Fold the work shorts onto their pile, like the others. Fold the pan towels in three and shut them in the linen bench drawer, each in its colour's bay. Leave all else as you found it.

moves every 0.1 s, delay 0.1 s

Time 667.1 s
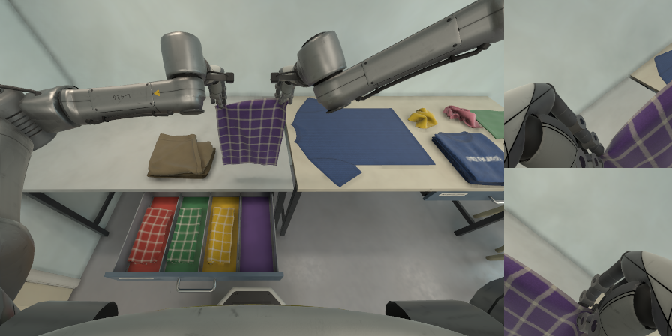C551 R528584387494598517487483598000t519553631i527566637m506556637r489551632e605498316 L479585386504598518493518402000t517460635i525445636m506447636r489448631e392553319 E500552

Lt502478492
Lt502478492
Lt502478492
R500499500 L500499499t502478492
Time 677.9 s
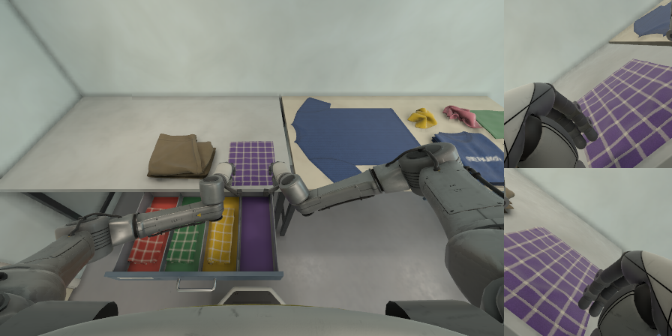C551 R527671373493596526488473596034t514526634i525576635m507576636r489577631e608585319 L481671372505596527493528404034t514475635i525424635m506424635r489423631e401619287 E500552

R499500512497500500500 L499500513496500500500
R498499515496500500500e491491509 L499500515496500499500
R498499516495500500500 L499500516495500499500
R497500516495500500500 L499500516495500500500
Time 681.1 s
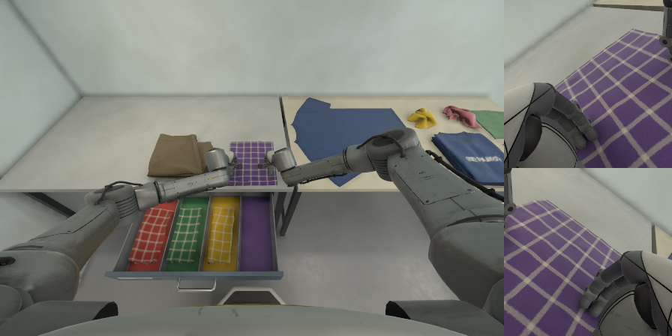C551 R524683395494600501489498599036t514524634i525577635m506577635r489577631e590582328 L480683394507600501493502400036t514475634i525423635m506423635r489422631e415611305 E500552

Lt500501499
hold
Rt500502500i500498500m500498500r500499500 Lt500498500i500502500m500502500r500502500
Rt501505500i500495500m500495500r500495500 L500502499t501497500i500505500m500505500r500505500
Ri500495500 Li500505500
Rt501505500i500495500m500495500r500495500 Lt501496500i500505500m500505500r500505500
Rt501504500i500495500m500495500r500495500 Li500505500m500504500r500505500
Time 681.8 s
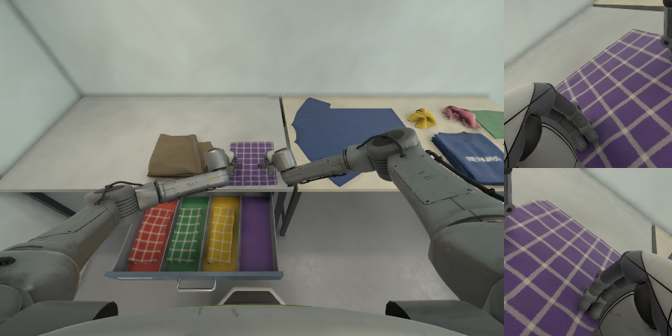C551 R524683395494600501489498599029t515527634i525573636m506573635r489574631e590582328 L480683394507600502493502400031t515474634i525427635m506427635r489426631e415611305 E500552

Rt501504500i500495500m500495500r500495500 Li500505500m500504500r500505500
R500502499t501504500i500494500m500495500r500495500 Lt500497500i500505500m500504500r500505500
Rt501504500i500494500m500495500r500495500 Lt501496501i500505500m500504501r500505500
Rt501505500i500494500m500495500r500495500 Li500506500m500504501r500505500
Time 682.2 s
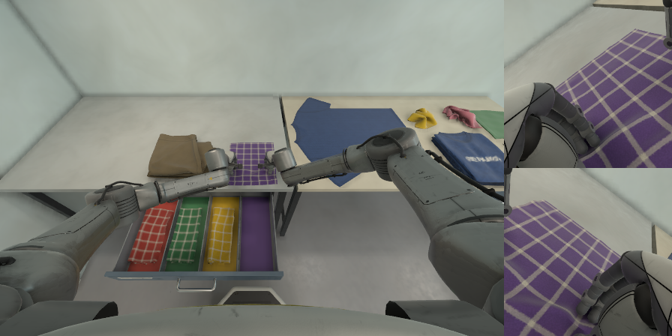C551 R524683395494600501489498599018t515531634i525565636m506566635r489567631e590582328 L480683394507600501493502400022t515472634i525434636m506433635r489433631e415611306 E500552

Rt501505500i500494500m500495500r500495500 Lt501495500i500506500m500504500r500505500
Rt501505500i500494500m500495500r500495500 L499502499t501493500i500506500m500505500r500505500
Rt501505500i500494500m500495500r500495500 Lt501493500i500506500m500505500r500505500
Rt501505500i500494499m500495500r500495500 Lt501494500i500506500m500505500r500505500
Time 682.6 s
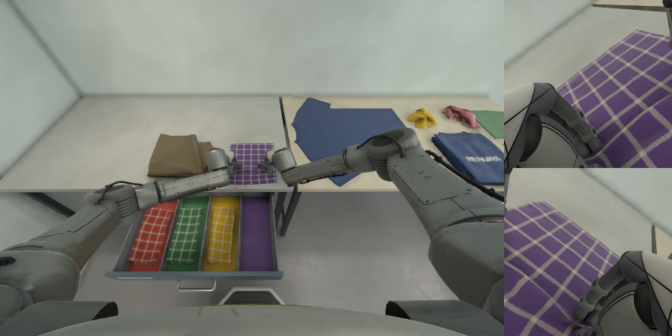C551 R524683395494600501489498599009t516535634i525559636m506561635r489561631e590582328 L480683394507600501493502400012t516467635i525440636m506438635r489439631e415611306 E500552

Rt501506500i500494499m500499500r500495500 Lt501494500i500507499m500505500r500505500
Rt501506498i499496499m500497499r500494500 Lt501494500m500505500r500505500
Rt502514496i498493498m500495498r500495500 Lt501493500m500505500r500505500
Rt502520493i497490496m500492497 Lt501497499m500506499
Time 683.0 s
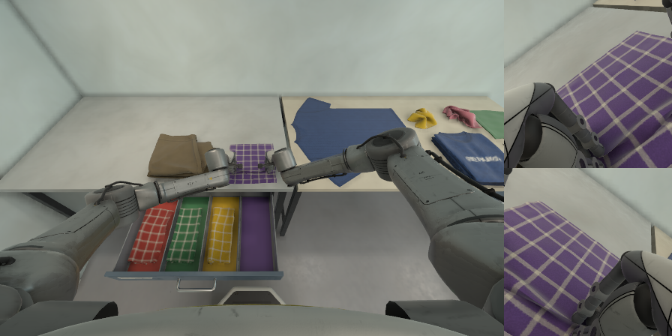C551 R524683395494600501489498599004t516537635i525553636m506561636r489555632e590582328 L480683394507600502493502400001t516462635i526447635m506443636r489445632e415611306 E500552

Rt502520493i497489496m500493497 Lt501492498i499504499m500502499
Rt502520493r500499500 Lt502484495i497507497m500504497
Rt502520493 Lt503477493i496510496m500506497
Rt502521493 Lt503476492i497510496
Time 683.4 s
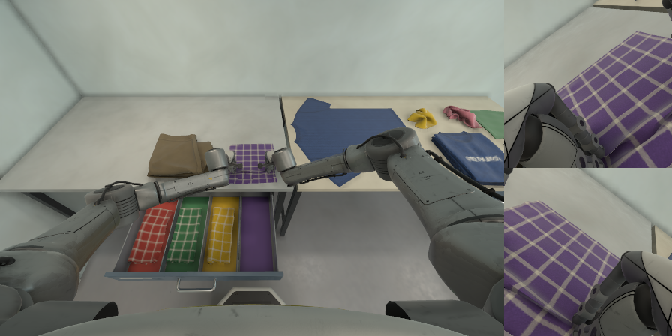C551 R524683395494600501489498599000t517539635i524552635m506559636r489552632e590582328 L480683394507600502493502400000t517460635i525449635m507445635r489448631e415611305 E500552

Rt502521493 L499502499t503477491
Rt502521493m500493497 Lt502478492m499506497
Rt502521493i498489496 Lt502478492
R500500498t502521492 L498501498t502479492
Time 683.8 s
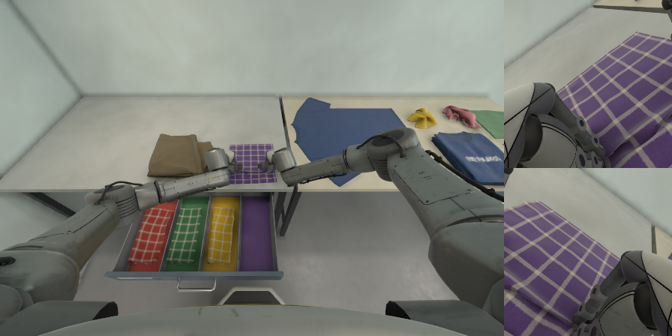C551 R524683395494600501489498599000t517539635i524552635m507559636r489551632e590582328 L480683394507600502493502400000t517458635i526449635m507445636r489448631e415611305 E500552

R500498498500500499500t502521492m499492497 L498498498t502479492
R500494500t502521493 L498493499t502480492
R501489500t502521493 L499489499t502480492
R501485499t502521492 L500486499t502482493m499507497
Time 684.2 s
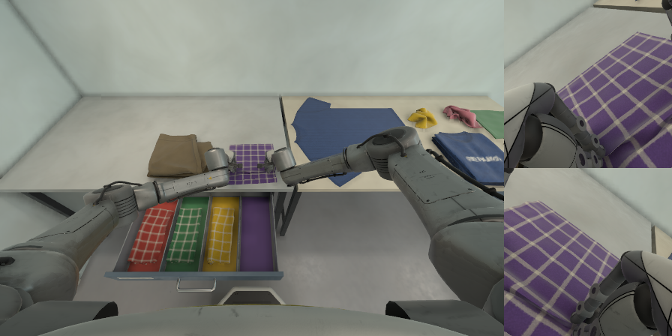C551 R524681395495600501489498599000t517539635i527552635m507559636r489551632e591580328 L480681393507600502494502400000t518455634i525451634m507445636r489448631e413610305 E500552

R500484498t502521492m499491496 L500484499t502482493
R499485499t502521492i495489495 L499483499t502482492
R499484500t502521492 L499484499t502482493
R500484501t502521492e499486505 L499484500t502482493
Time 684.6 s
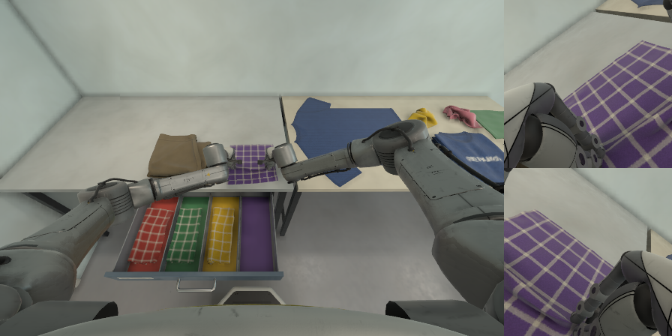C551 R524676395495600501489498599000t517539635i527552635m506559636r489551632e592577329 L479676393507600502493502400000t518455634i526449635m506445636r489448631e411608306 E500552

R500484501t502521492 L500484500t502481493
R499484500t502521492 L500483500t502481493
R500484499t502521492 L500483500t502481493
R501483500t502521492 L500484501t502481493e499490508
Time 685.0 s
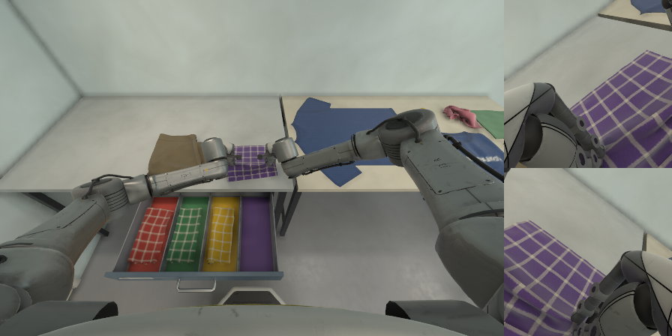C551 R523668395495600501489498599000t517540635i526553635m506558636r489551632e594570331 L479668394507600502493502400000t518455634i526449635m506445636r489448631e409605307 E500552

R501483501t502521492 L501484501t502482492
R500484501t502521492 L500484502t502481492
R500483502t502521492 L500483502t502481492
R500483502t502521492 L500483502t502481493
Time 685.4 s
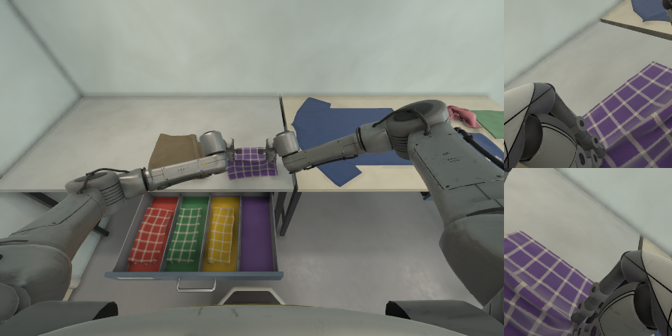C551 R523662396495600501489498599000t517540635i526553635m506558636r489551632e595566331 L479663395507600502493502400000t518455634i526449635m506445636r489448631e408602309 E500552

R501484502t502521492 L500484502t502482493
R500484502t502521492e496486504 L500484502t502482493
R500484502t502521492 L500484502t502482492
R501485501t502521492 L499485502t502482492
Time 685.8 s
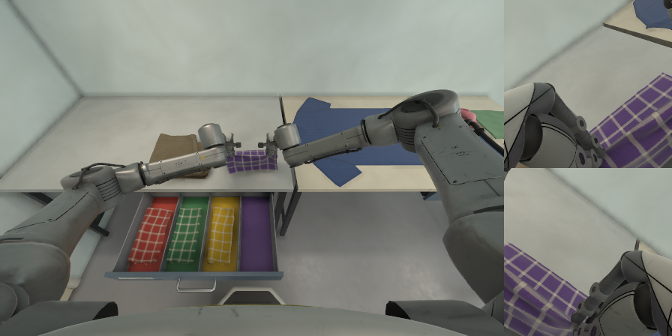C551 R523655398495600501489498599000t517540635i526553635m506558636r489551632e595559332 L479655396507600502494502400000t518455634i526449635m506445636r489448631e406598311 E500552

R502487501t502521492 L499487501t502482493
R501489501t502521492 L500490500t502482493
R501492500t502521492 L500492500t502482493
R500496499500500499500t502521492 L500495500t502482493
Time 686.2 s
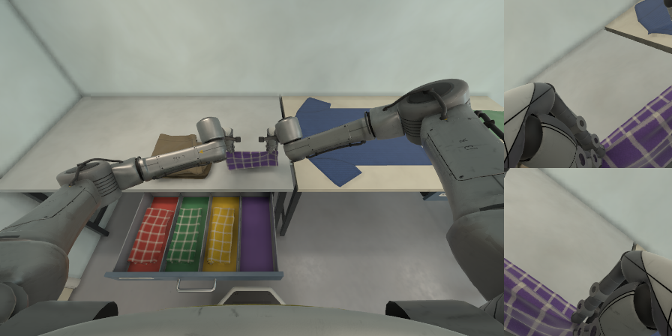C551 R524651399495600501489498599000t517540635i526553635m506558636r489551632e596556332 L479651397507600502493502400000t518455634i526449635m506445636r489448631e406596312 E500552

R500498499t502521492 Lt502482493
Rt502521492 Lt502482493
Rt502521492 Lt502482493
Rt502521492 Lt502482493
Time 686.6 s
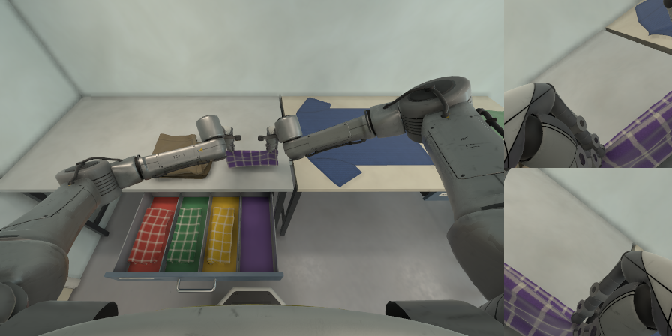C551 R524650399495600501489498599000t517540635i526553635m506558636r489551632e596555333 L479650397507600502493502400000t518455634i526449635m506445636r489448631e406596312 E500552

Rt502521492 Lt502482493
Rt502521492 Lt502482493
Rt502521492 Lt502482493
R500497498t502521492 L500497499t502482493
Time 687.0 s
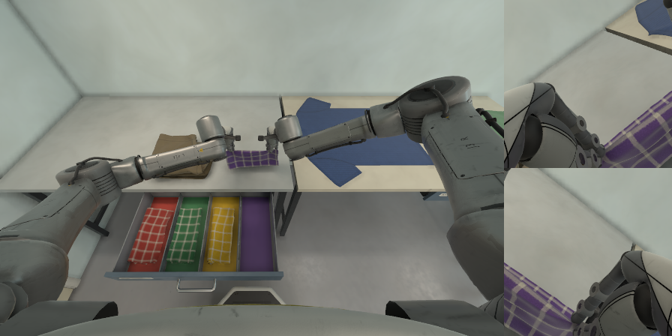C551 R524650399495600501489498599000t517540635i526553635m506558636r489551632e596555333 L479650397507600502493502400000t518454634i526448635m506445636r489448631e406596312 E500552

R500494498t502521492 L500494499t502482493
R500489498t502521492 L500489499t502483493
R500485498t502521492 L499485499t502483493
R500481499t502521492 L499481499t502483493e498488507
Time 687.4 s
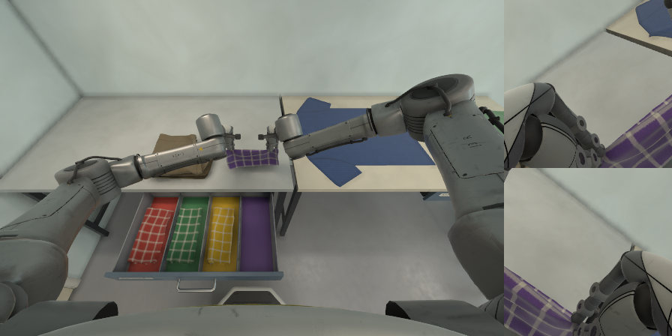C551 R524648398495600501489498599000t517540635i526553635m506558636r489551632e596554332 L479648397507600502493502400000t518454634i527448635m506445636r489448631e406595312 E500552

R500479499500501501500t502521492 L500478498t502483493
R500478498t502521492e500484501 L500477498t502483493
R501478498t502521492e499482501 L501479497t502483493e501493504
R501478498t502521492 L502479497t502483493e501490506
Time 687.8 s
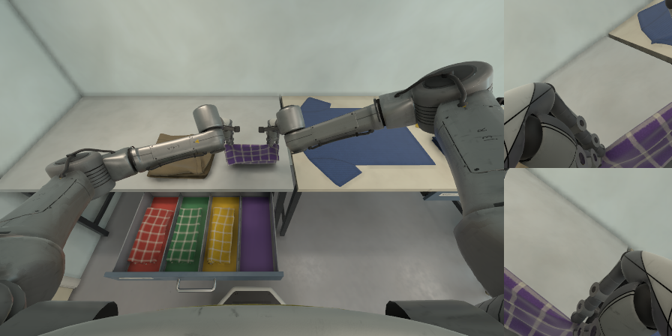C551 R524638398494600501490498599000t517540635i526553635m506558636r489551632e598546332 L479638397507600502494502400000t518454634i527448635m506445636r489448631e403589314 E500552

R501479498t502521492 L502479498t502483493
R500479495t502521492 L501480496t502483493
R500480491t502521492 L500481491t502483493
R500482487t502521492 L500482488t502483493
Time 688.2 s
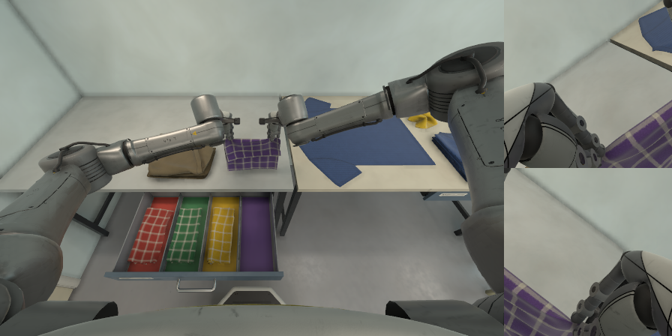C551 R524630397494600502490498599000t517540635i526553635m506558636r489551632e599541332 L480631396507600502494502400000t518454634i527448635m506445636r489448631e403586316 E500552

R500485485t502521492 L500484487t502483493
R500489487t502521492 L500488488t502483493
R500492491t502521492 L500491491t502483493
R500495494t502521492 L500495494t501484493
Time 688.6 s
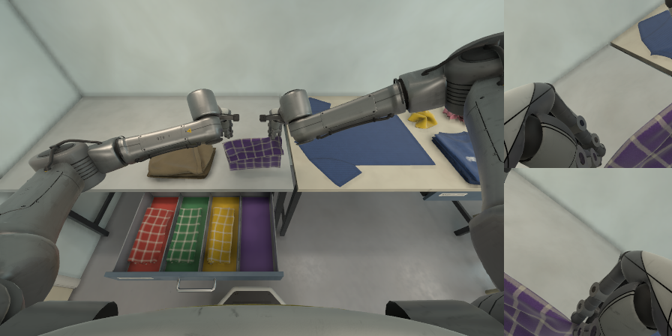C551 R524624393494600502490498599000t517540635i526553635m506558636r489551632e602536330 L480625391507600502493502400000t518453634i527448635m506449634r489448631e400584315 E500552

Rt502521492 Lt501484493
Rt502521492 Lt501484493
Rt502521492 Lt500496499i497501499m501498500r500496500
Rt502521492 Lt500495499i497502499
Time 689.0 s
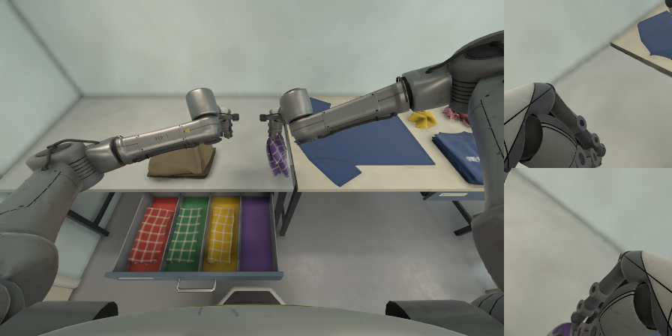C551 R524623391494600501490498599000t517540635i526553635m506558636r489551632e603535330 L480624390507600502494502400000t518453633i527448635m506449634r489448631e399584315 E500552

Rt502521492
Rt502521492 Lt501493498 B499502497
Rt502521492 Lt500494498 B495510486
Rt502521492 Lt500494498 B490523471
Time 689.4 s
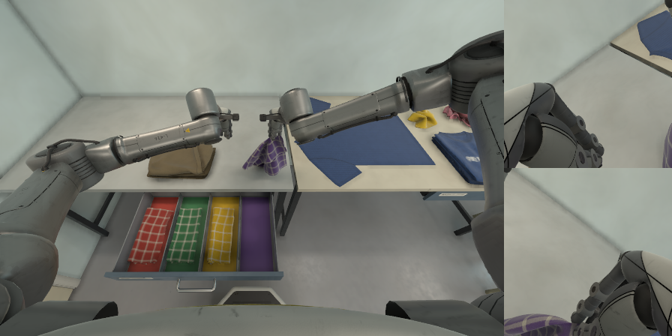C551 R524623391494600501490498599000t517540635i526553635m506558636r489551632e603535330 L480624390507600501493502400000t518454634i525446635m507447635r489445631e399584315 E500552

Rt502521492 Lt500494498 B485536456
Rt502521492 Lt500494498 B481546444
R496497497t502521492 Lt500494498 B478553435
Rt502521492 Lt500494498 B477557430
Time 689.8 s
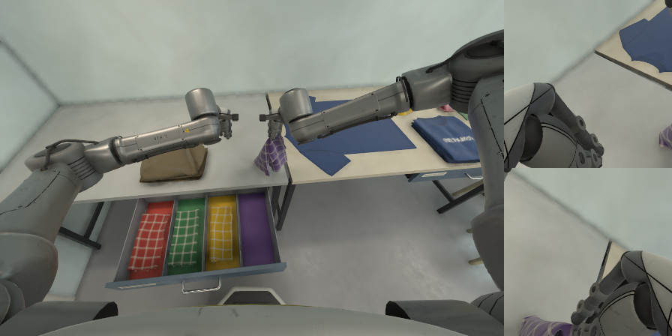C552 R523623391494600501489498599000t517540635i526553635m506558636r489551632e602535329 L479624389506600501494502400000t518454634i525446635m507447635r489445632e398583314 E500552

Rt502521492 Lt500493498 B477557429
Rt502521492 Lt500493498 B479554433
Rt502521492 Lt500494498 B481548440
Rt502521492 Lt500495498i499502499 B484539451
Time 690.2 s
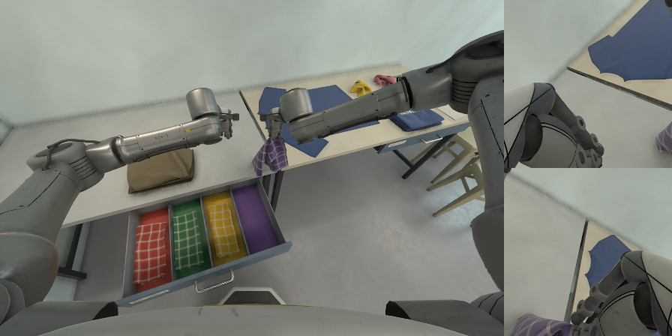C551 R524623392495600501490498599000t517540635i526553635m506558636r489551632e603535331 L480623390507600502493502400000t518454634i525446635m507447635r489445632e400584316 E500552

Rt502521492 Lt500495498 B488527466
Rt502521492 Lt501493497i499504498 B493514482
Rt502521492 Lt501490496i499505497m500501499 B496507490
Rt502521492 Lt501488496i498506497m499502499 B494510486
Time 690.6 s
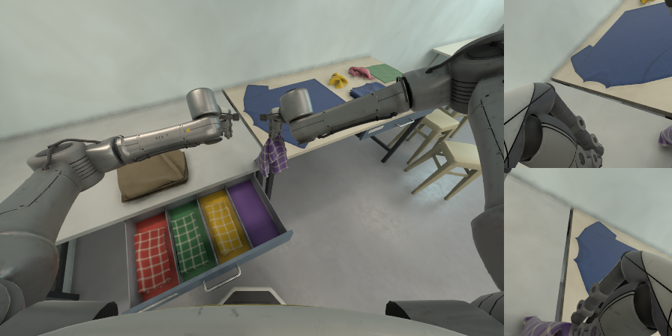C551 R525623392495600502490498599000t517540635i526553635m506558636r489551632e604536331 L480624391507600502493502400000t518455634i525446635m507447634r489445632e401584316 E500552

Rt502521492 Lt501488496i498506497 B489518473
Rt502521492 Lt501487495m500502499 B483527459
Rt502521492 Lt501488495 B478536447
Rt502521492 Lt501488495 B474543438
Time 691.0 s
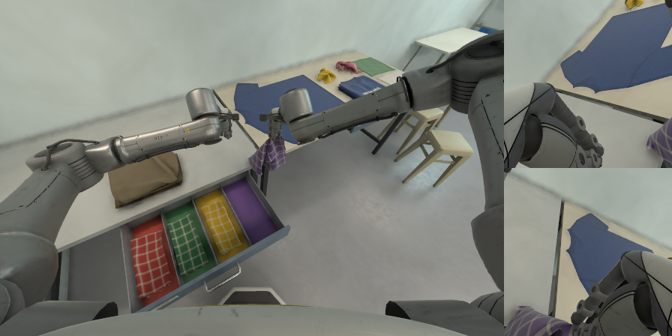C552 R524624390494600501489498599000t517540635i526553635m506558636r489551632e602535328 L479624389506600501494502400000t518454634i525446635m506448634r489445632e398583313 E500552

Rt502521492 Lt501487495 B472547430
Rt502521492 Lt501485494i498508496 B471550426
Rt502521492 Lt501485494i498508496 B471551424
Rt502521492 Lt501486495i498507497 B471549426
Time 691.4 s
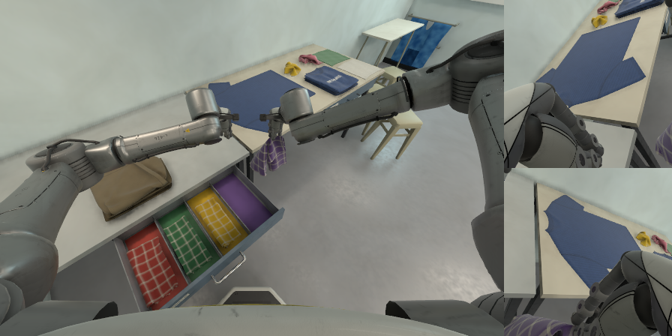C551 R524623391494600501490498599000t517539635i526553635m506558636r489551632e603535330 L480623390507600502493502400000t518454634i525447635m507448634r489445632e399584316 E500552

Rt502521492 Lt501486495i498507497 B472546431
Rt502521492 Lt501486495 B475541439
Rt502521492 Lt501487495 B479535449
Rt502521492 Lt501487495i498506497 B484527461
